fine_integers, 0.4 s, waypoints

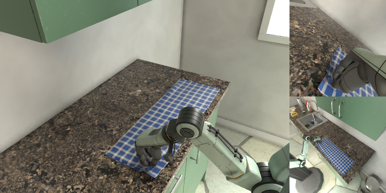R -117 519 22, 0 2 -100, 1 100 2, 4, tips 20 43 149, 27 67 151, 5 67 150, -16 67 146. Camera -571 223 681, 68 46 -57, 54 -84 -3
-11687,51911,2156,-109,-31374,-297,439,1953,4336,14933,2735,6680,15071,531,6690,15012,-1582,6724,14550

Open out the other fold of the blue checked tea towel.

-11678,52064,2031,-110,-31376,-292,9,1935,5109,14818,2740,5815,14942,522,5881,14941,-1582,5966,14538
